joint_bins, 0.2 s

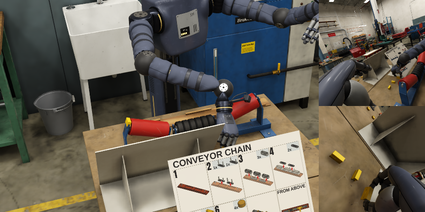R joints 85 34 -100 70 49 -70 62, 695 -301 56, -9 -26 -96, 95 -32 0, 14, tips 15 26 124, 15 68 125, 7 43 66, -10 41 58, -21 40 53. L joints 75 29 -30 55 107 -84 -32, 655 161 336, -9 -62 -78, -50 71 -50, 96, tips 15 12 123, 21 -106 124, 4 -106 125, -13 -107 122, -28 -104 102. Torso joints 704. Camera 1650 -1204 1079, -71 47 -53, 58 81 -7

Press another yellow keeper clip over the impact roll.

136 130 133 136 132 116 124 0 128 128 128 128 128 128 128 128 127 128 129 127 128 129 127 128 128 128 128 128 128 128 255 128 128 128 128 128 128 128 128 128 128 128 128 128 128 128 128
